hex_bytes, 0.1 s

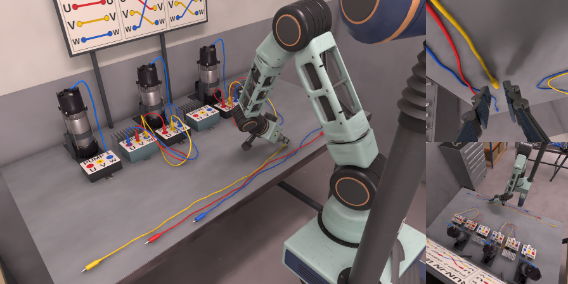R 223 675 988, 53 66 53, -70 -1 71, 25. Base. Camera 715, -2 56 83, 100 4 0

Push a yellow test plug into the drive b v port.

8167F38447EE8007EED18800800800
